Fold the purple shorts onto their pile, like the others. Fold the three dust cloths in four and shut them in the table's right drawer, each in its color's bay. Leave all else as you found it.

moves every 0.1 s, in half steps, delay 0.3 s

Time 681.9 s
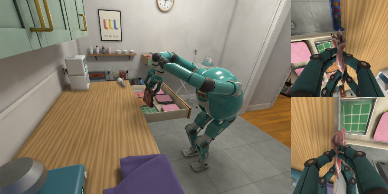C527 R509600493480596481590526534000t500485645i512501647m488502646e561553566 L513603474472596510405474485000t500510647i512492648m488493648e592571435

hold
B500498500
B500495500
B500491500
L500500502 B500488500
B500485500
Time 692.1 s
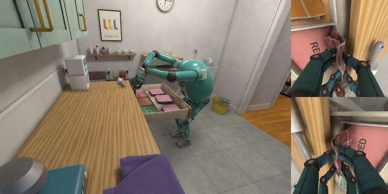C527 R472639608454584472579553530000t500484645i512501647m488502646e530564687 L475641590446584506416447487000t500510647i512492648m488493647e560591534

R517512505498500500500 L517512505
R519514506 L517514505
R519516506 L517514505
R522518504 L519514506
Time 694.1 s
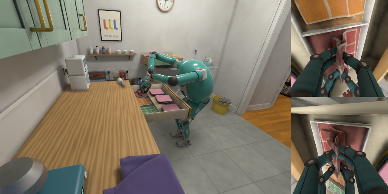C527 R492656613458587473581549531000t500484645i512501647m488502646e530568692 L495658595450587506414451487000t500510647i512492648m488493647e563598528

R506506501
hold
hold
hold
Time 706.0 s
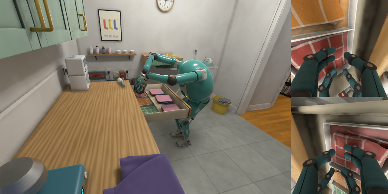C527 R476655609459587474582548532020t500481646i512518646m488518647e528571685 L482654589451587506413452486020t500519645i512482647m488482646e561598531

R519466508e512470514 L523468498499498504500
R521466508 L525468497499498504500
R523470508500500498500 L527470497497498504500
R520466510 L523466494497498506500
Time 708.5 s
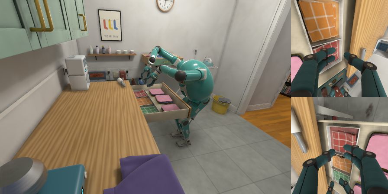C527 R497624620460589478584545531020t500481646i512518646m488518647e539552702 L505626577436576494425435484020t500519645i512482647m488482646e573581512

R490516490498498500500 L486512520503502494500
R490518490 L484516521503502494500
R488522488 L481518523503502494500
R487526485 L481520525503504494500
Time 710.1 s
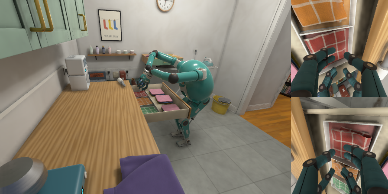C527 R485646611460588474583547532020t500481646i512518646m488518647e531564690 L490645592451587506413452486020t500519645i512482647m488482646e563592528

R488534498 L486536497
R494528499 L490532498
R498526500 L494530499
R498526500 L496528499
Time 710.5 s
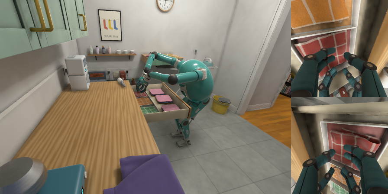C527 R481654610460588474583547532020t500481646i512518646m488518647e529568687 L486653591452588506413454486020t500519645i512482647m488482646e562596530

R498524500 L498524500
R498520500 L498520498
R498514498 L498516498
R500508498 L500510500
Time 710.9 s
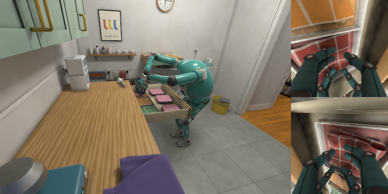C527 R480660610460588474582547532020t500481646i512518646m488518647e527572685 L485660590452588506413453486020t500519645i512482647m488482646e562600531

hold
hold
hold
hold
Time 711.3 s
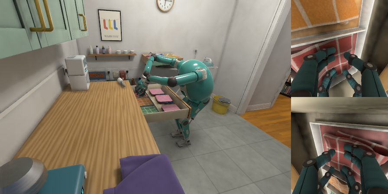C527 R480663609460588474582547532020t500481646i512518646m488518647e527574685 L484663590452588506413453486020t500519645i512482647m488482646e562602531

R500502500 L500502500
R500504500 Li500499500
R500504500 L500504500
R500504500 L500504500
R500506500 L500504500
Ri500501501 L500504500
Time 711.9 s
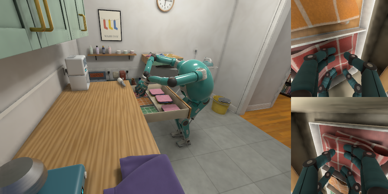C527 R480664609460588474582547532020t500481646i512518646m488518647e527575685 L485663590452588506413453486020t500519645i512483646m488482646e562602531

L498504500i500498501
L498504500i500497501
hold
Ri500503502
hold
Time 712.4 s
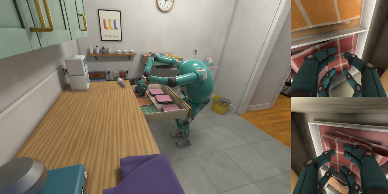C527 R480664609460588474582547532019t500481646i512516646m488518646e527575685 L485664590452588506413453486020t500519645i512484646m488482646e562602531

Ri500504502 Li500496502
hold
Li500495502
Ri500505501
hold
R498504500
R496502499i500505502 L496504499i500494502
R494504499i500505502 L494504499
R492504499i500505502 L492504499
R492504499 L492504499
R490506498 L492504499i500495502
R490506498 L491506496
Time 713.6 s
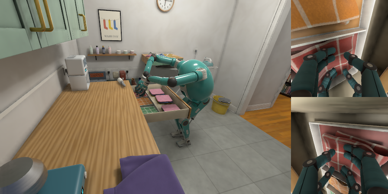C527 R480664609460588474582547532020t500481646i512518647m488518646e527575684 L484664590452588506413453486020t500519645i512482646m488482646e562602532

R490504500 L491506496
R490504500 L491504496
R492506499i500503501 L491504496i500497501
R492506499 L492506499i500498501
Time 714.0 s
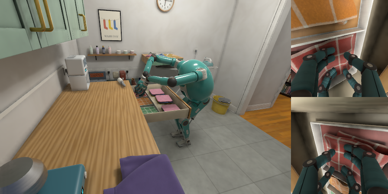C527 R478664609460588474582547532020t500481646i512519647m488518646e527575684 L483663590452588506413453486021t500519645i512481647m488482646e562602532

R490504498 L492504499
R490504498i500502501 L491504496
R492506500 L491504496i500499501
R492504500 L493504497
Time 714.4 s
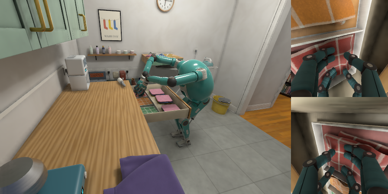C527 R477664609460588474583547532021t500481646i512519647m488518646e526576683 L482663590452588506413453486021t500519645i512481647m488482646e561602533

R492504499i500501501 L493504497
R492506499 L493504497i500499501
hold
Li500499501
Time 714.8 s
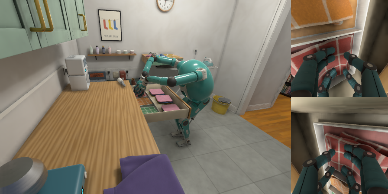C527 R476663608460588474583547532021t500481646i512519647m488518646e526576683 L480663589452588506413453486021t500519645i512481647m488482646e561602534

hold
hold
Ri500501500
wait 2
R498496500498500498500 L498496500
R498488502i500502501 L498490500500502498500
R500482502500500498500 L500484500501502496500i500499500
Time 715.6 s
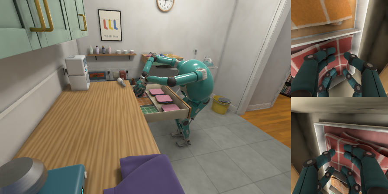C527 R475664608460588474582547532020t500481646i512518646m488518646e526576682 L480663589452588506413453486020t500519645i512482647m488482646e561602534

R502480500501500496500i500499500 L504480499501500496500i500500499
R502484500501502496500 L506482499501500496500i500501499
R504490501503500494500 L506488501501502494500
R508494501503500493500 L507494503501502492500
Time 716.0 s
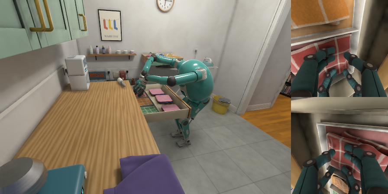C527 R475661608462589474583545532021t500481646i512519647m488518646e526575683 L480661589454588507412455486021t500519645i512481647m488482646e561601534

R510496502504500491500 L511496504502500490500
R511498504504500491500 L513496505500500490500
R515498505504500491500 L513496505500500490500
R516498503502500490500 L511498504502500490500
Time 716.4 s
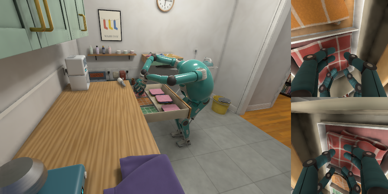C527 R477659609466591476586540532020t500481646i512518647m488518646e527574683 L482659589458591508409460487021t500519645i512482647m488482646e561599534

R512500502502500490500 L510500502502500490500
R507504503504500491500 L510504502502500490500
R508508501504500491500 L508508501502500490500
R506514501503500493500 L504516501501500492500
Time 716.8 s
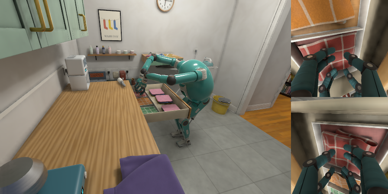C527 R480658610474594478589533533020t500481646i512518647m488518646e527574683 L485658590466594509406468486021t500519645i512482647m488482646e560598535

R502518500503500494500 L504520503501500492500
R502518500503500494500 L504518501501500494500
R502516500 L502514500501500496500
R502510500500500498500 L500510500
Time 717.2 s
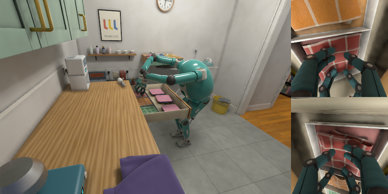C527 R481661610479596480590527534020t500481646i512518647m488518646e526575682 L486660591472595510405473486021t500519645i512482647m488482646e560599536

L500504500
hold
hold
hold
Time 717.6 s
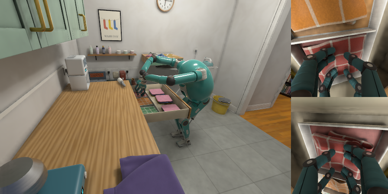C527 R482663610481596481591524534020t500481646i512518647m488518646e526578681 L487663591474596510404476486021t500519645i512482647m488482646e560601537

hold
R498502500 L500502500
hold
R500502500
R500502500 L500502500
R502502500
R504502501 L504504503
R506502503 L506502503
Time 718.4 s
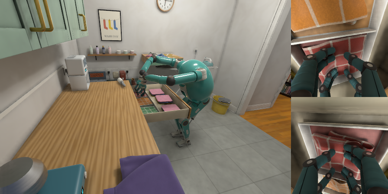C527 R482664610481596481591524534020t500481646i512518647m488518646e526578681 L487663591474596510404476486021t500519645i512482647m488482646e560601537

R507502503 L506502501
R508502501 L506502501
R508502501i500501500 L508502501
R507502503 L508502501
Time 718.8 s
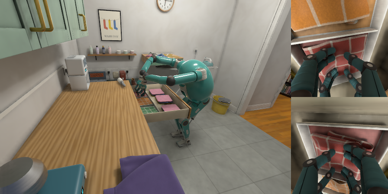C527 R483664610481596481591524534020t500481646i512517647m488518646e526578682 L487664591474596510404476486020t500519645i512482646m488482646e560601537

R509502504 L506502501
R510502502 L506502501
R508502501i500503501 L506502501
R508502501 L506502501
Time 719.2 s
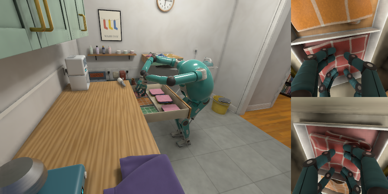C527 R484664611481596481591525534019t500481646i512516646m488518646e526577683 L489664591474596510404476486020t500519645i512483646m488482646e560601536

R508502501i500504501 L506502501i500497501
R508502501 L508502501
R508502501 L507502503
R510502502i500505502 L506502503i500496501
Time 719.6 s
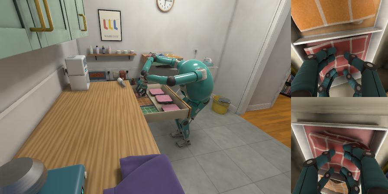C527 R486665611481596481591524534019t500481646i512516646m488518646e526577683 L490664592474596510404476486020t500519645i512484646m488482646e560602535

R509502504 L506500503
R507500503i500506502 L508500501i500495501
R507502503 L508502501i500495502
R508502501i500506502 L506502501i500495502
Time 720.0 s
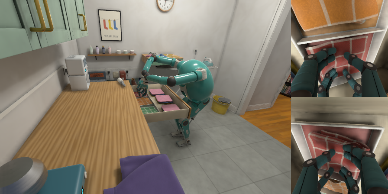C527 R488665611481596481591524534019t500481646i512516646m488518646e526576684 L491664592474596510404476486019t500519645i512484646m488482646e561602535

R508502501i500507502 L506502501
R508502501 L506502503
R506502501 Li500494502
Ri500507502 L502502500
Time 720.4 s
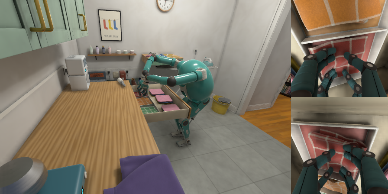C527 R489665612481596481591525534019t500481646i512516646m488518646e527576685 L493664592474596510404476486020t500519645i512483646m488482646e561602534

hold
hold
R498496500i500507502 L498494500i500493502
R498488500 L498486500
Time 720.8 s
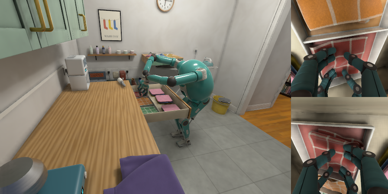C527 R490664612481596481591525534020t500481646i512517646m488518646e527575685 L494664593474596510404476486020t500519645i512483646m488482646e561602533

R496482499 L496478499500498500500i500494502
R496478497i500501500 L496474499i500501500
R496474499i500496499 L498472498i500504499
R496472499i500495499 L498470498498500502500i500505498
R498470500500500502500i500496499 L500466498497498506500
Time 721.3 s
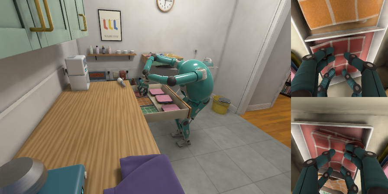C527 R490662612481596481591524534023t500481646i512523648m488518646e527574686 L493662593474596510404476485023t500519645i512477648m488482646e561600534

R500468500499500504500 L502464498499498508500
R502466500499500504500 L505462497498498510500
R502466502499500504500 L505460493496498509500
R503464505499500504500 L508460491496498511500
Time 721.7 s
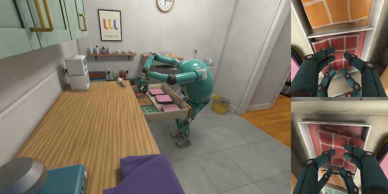C527 R489656612481596481591525534021t500481646i512519647m488518646e528571687 L493655592472596509405474485021t500519645i512481647m488482646e561596533

R503462505497500506500 L508462489496498511500
R504462503497500506500 L510464490496498511500
R503460505499500506500 L510464488495498513500
R507462507499500506500 L512466488495498515500
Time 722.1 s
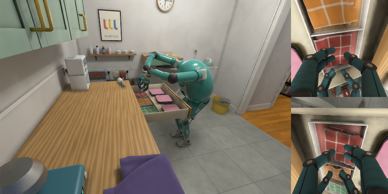C527 R490649613477595480590528534020t500481646i512518647m488518646e529567689 L494646591465593506407466484021t500519645i512482646m488482646e562592529

R506464509499502508500e512476512 L515468485495496515500
R508466510500502508500e512476510 L516472483495496513500
R511466508501502506500e513476515 L516474483495498513500
R513468509499502506500 L516474483496498511500
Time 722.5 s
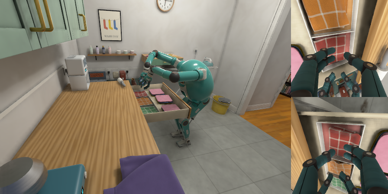C527 R491640614473594479588533533020t500481646i512518647m488518646e531563693 L496638588455589502412456484021t500519645i512482646m488482646e565588525

R512472510499502506500 L516476481496498511500
R512476512499502506500 L516480481496498511500
R510476510499500506500 L516482483496498509500
R510478510499500504500 L515484485496498509500
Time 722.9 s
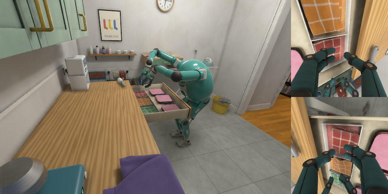C527 R493632616467592479587538532020t500481646i512518647m488518646e534558696 L500632584446584498417446484021t500519645i512482646m488482646e568584519

R510480510499502504500 L513486484497498507500
R509484508 L513490486497498506500
R507488505502500502500 L510492490499498506500
R506494503 L505496495
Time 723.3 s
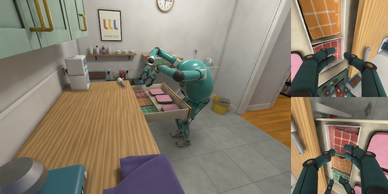C527 R495627618463590478585542531020t500481646i512518647m488518646e537555700 L503627580439579495422439484021t500519645i512482646m488482646e571583515

hold
hold
hold
R500500500 B495500500
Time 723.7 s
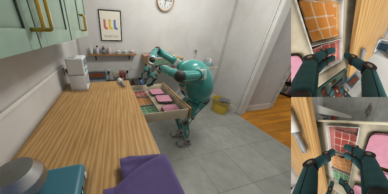C527 R497624620461590479585544531020t500481646i512518647m488518646e538554702 L505626578436577494425436484021t500519645i512482646m488482646e572582513

B485500500
B474500500
B464500500
B455500500
B448500500
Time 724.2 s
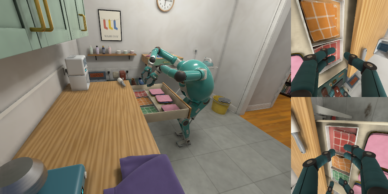C527 R499625620462590479585543531020t500481646i512518647m488518646e541554703 L507626578437577494424437484021t500519645i512482646m488482646e575582514

B442500500
B438500500
B435501500
B434501500
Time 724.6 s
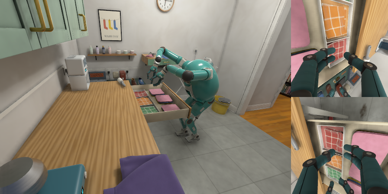C527 R517624625462590479585543531020t500481646i512518647m488518646e559554708 L526626583436577494425436484021t500519645i512482646m488482646e593582519

B435500500
B438500501
L498500500 B442500501
B448500500
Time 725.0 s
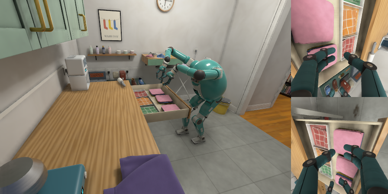C527 R545624632461590479585543531020t500481646i512518647m488518646e587554715 L554626591436577493425436484021t500519645i512482646m488482646e621582526

B455500500
B463501500
B472501500
B483500500
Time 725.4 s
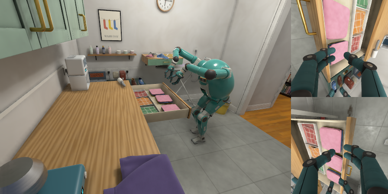C527 R571624639461590479585544531020t500481646i512518647m488518646e612554721 L579625597436577493425436484021t500519645i512482646m488482646e646582532

hold
hold
hold
hold
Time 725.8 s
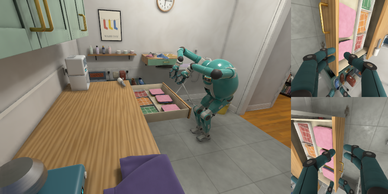C527 R584624642461590479584544531020t500481646i512518647m488518646e624554725 L592625600436577493425436484021t500519645i512482646m488482646e659582535

hold
hold
hold
hold
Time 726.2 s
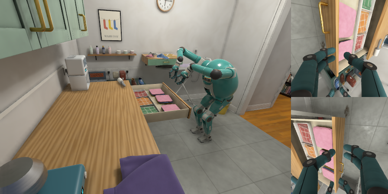C527 R583624642462590479585543531020t500481646i512518647m488518646e624554725 L591626600436577493425436484021t500519645i512482646m488482646e658582536

hold
L505504493500498502500t500504500i500496500m500496500
L513510484497498504500
L516516479497498506500
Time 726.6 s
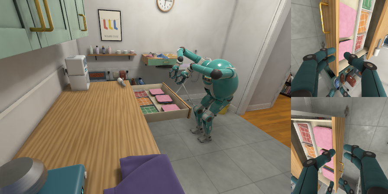C527 R583624642462590479585543531020t500481646i512518647m488518646e624554725 L591625600436577493425436484021t500519645i512482646m488482646e659582536

L517520475497496507500
L518522471495494507500i500499500
L518526471494494509500
L518532471494494509500
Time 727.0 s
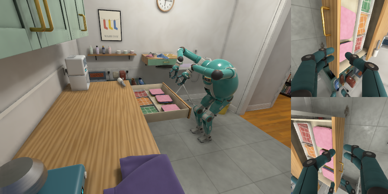C527 R583624642462590479585543531020t500481646i512518647m488518646e624554725 L593627597434575492427434484028t500523645i512478646m488478646e660583533

L518534471494494509500
L513536474494494511500
L509540475494494511500
L506540479496496511500e510524490
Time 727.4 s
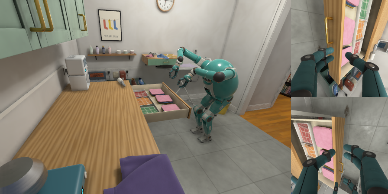C527 R583624642462590479585544531020t500481646i512518647m488518646e624554725 L597633591430570486432429483029t500523645i512478646m488478646e664587529

L504540480496498511500e510522490
L503542484496500511500
L499542485498500510500
L496538489498500510500
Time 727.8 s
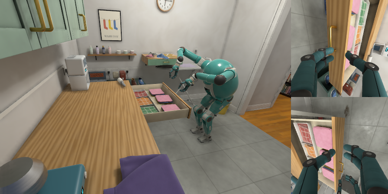C527 R583624642461590479585544531020t500481646i512518647m488518646e624554725 L599641585425563480439423484029t500523645i512478646m488478646e666592526

L495536493498502510500e499516504
L497532504e479464516
L496522497497500506500e458412537
L496510489e472428527
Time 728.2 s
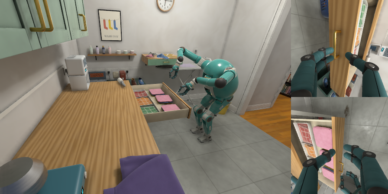C527 R583624642462590479585543531020t500481646i512518647m488518646e624554725 L599650582420557479445418485029t500523645i512478646m488478646e668599525

Le492470509
L501500494
hold
hold
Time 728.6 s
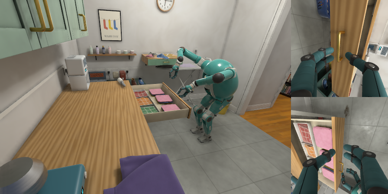C527 R583624642462590479585543531020t500481646i512518647m488518646e624554725 L598655581418552478449415487029t500523645i512478646m488478646e662587530

L496502501
L492506499e495494507
L492508499e492490511
L492506499e495490505
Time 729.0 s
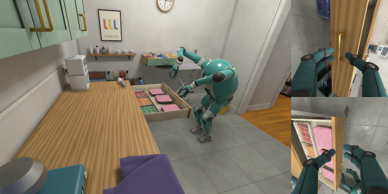C527 R583624642462590479585543531020t500481646i512518647m488518646e624554725 L598655580418553478449415487029t500523645i512478646m488478646e663587530

L492508499e495496507
L490506498e495494507
L490506498e495492505
L493506497e495494507
